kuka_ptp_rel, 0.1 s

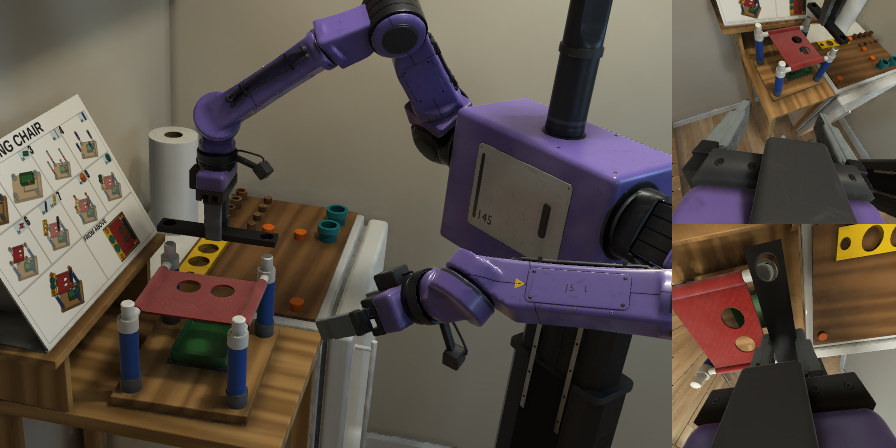R joints 145 -12 -31 108 50 -60 15, 462 -384 1073, -1 0 -100, -68 -73 1, 33. L joints 119 57 60 120 -39 -33 -31, 475 46 1139, 20 -79 -57, -97 -24 0, 94. Torso joints 834. Base. Camera 1059 785 1735, -53 -72 -44, -82 56 7

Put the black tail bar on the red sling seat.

R: PTP_REL {A1 -0.48, A2 0.30, A3 0.37, A4 -0.11, A5 -0.25, A6 0.74, A7 -0.03}
R: GRIP(1.3)
L: PTP_REL {A1 -0.08, A2 -0.02, A3 0.04, A4 -0.08, A5 0.07, A6 -0.04, A7 -0.07}
